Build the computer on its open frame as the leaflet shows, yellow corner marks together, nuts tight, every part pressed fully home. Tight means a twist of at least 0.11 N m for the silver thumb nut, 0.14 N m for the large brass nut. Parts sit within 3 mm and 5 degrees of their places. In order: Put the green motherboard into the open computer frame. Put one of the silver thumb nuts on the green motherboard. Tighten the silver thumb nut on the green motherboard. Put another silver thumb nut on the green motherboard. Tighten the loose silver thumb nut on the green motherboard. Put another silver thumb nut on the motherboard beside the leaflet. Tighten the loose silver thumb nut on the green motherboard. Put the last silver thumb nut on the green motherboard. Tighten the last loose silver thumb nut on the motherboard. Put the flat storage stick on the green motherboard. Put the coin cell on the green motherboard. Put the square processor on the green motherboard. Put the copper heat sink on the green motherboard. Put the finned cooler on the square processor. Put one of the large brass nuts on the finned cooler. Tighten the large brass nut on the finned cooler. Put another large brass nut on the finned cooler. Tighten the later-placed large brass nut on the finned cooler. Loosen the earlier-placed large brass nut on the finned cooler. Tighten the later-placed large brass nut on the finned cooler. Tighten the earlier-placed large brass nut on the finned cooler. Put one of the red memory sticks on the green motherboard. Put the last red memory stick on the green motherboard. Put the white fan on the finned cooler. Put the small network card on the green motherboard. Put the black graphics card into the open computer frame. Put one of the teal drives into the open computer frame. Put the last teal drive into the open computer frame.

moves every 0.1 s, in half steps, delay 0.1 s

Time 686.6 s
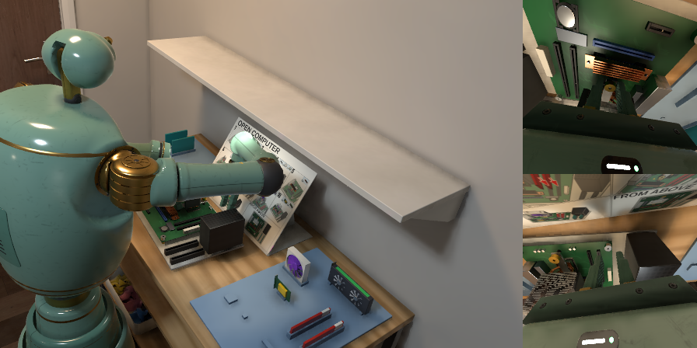C532 R498718546478596481571502429024e520647487 L455728559524596516444500583024e385695583

L497500508
L500500506
L506500509
L509498512e505502496
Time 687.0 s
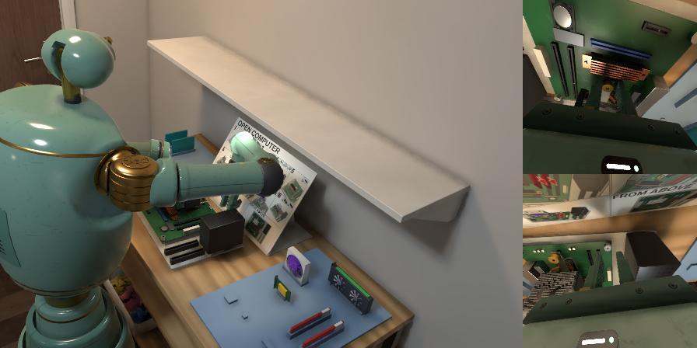C532 R498718546478596481571502429024e520647487 L455728559524596515445501583025e383695584

L509498512
L506498509
L505500502
L507500497
